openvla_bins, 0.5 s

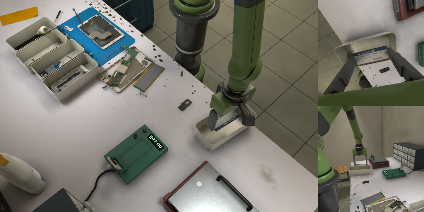R 190 36 791, 2 52 86, -84 47 -27, 87. Camera 1533, -2 -52 -85

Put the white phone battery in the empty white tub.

128 129 130 127 127 128 200
